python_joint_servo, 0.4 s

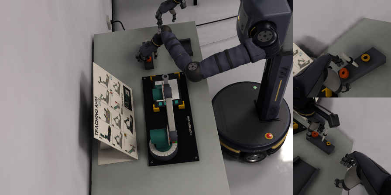R joints 79 67 -85 130 -131 73 -112, 477 -237 130, 0 1 -100, 100 1 0, 52, tips 15 13 124, 21 80 126, 4 80 125, -12 81 122, -28 82 109. L joints 75 10 -87 82 40 -78 77, 605 -39 63, 0 0 -100, -100 0 0, 64, tips 15 -8 125, 24 -87 126, 6 -88 125, -10 -40 66, -21 -39 60. Torso joints 679. Base. Camera 521 1337 1625, 6 -58 -81, -99 6 -12
right.servo_j([1.374, 1.172, -1.476, 2.276, -2.278, 1.273, -1.948])
right.gripper.move(0.052)
right.move_thumb(0.015, 0.013, 0.124)
right.move_index(0.021, 0.080, 0.126)
right.move_middle(0.004, 0.080, 0.125)
right.move_ring(-0.012, 0.081, 0.122)
right.move_little(-0.028, 0.082, 0.109)
left.servo_j([1.306, 0.178, -1.523, 1.437, 0.689, -1.360, 1.339])
left.gripper.move(0.064)
left.move_thumb(0.015, -0.008, 0.125)
left.move_index(0.024, -0.087, 0.126)
left.move_middle(0.006, -0.088, 0.125)
left.move_ring(-0.010, -0.040, 0.066)
left.move_little(-0.021, -0.039, 0.060)
torso.move(0.679)
base.move(0.000, 0.000, 0.000)

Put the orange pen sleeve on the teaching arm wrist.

right.servo_j([1.375, 1.172, -1.475, 2.276, -2.277, 1.273, -1.948])
right.move_thumb(0.016, 0.013, 0.124)
right.move_ring(-0.012, 0.080, 0.122)
right.move_little(-0.027, 0.083, 0.109)
left.servo_j([1.310, 0.179, -1.530, 1.436, 0.692, -1.355, 1.343])
left.gripper.move(0.051)
left.move_thumb(0.015, -0.015, 0.125)
left.move_index(0.024, -0.080, 0.126)
left.move_middle(0.006, -0.079, 0.125)
left.move_ring(-0.010, -0.041, 0.066)
